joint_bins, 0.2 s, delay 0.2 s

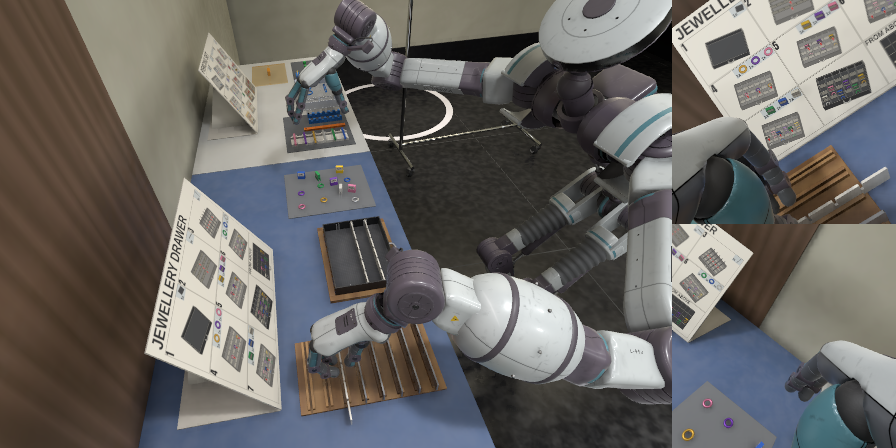R joints 114 52 -44 111 -115 103 -136, 746 -274 234, 0 0 -100, 100 0 0, 119, tips 21 -14 152, 30 130 154, 6 130 155. L joints 101 51 -45 89 60 -79 19, 889 367 62, 0 0 -100, -99 13 0, 11, tips 21 -42 153, 30 -73 155, 6 -74 154. Torso joints 280. Base. Camera 966 719 742, -17 -71 -68, -96 28 -5

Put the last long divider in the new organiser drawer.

128 128 128 128 128 128 128 255 128 128 128 128 128 128 128 128 128 124 129 128 129 127 131 129 22 128 128 128 128 128 128 128 128 128 128 128 128 128
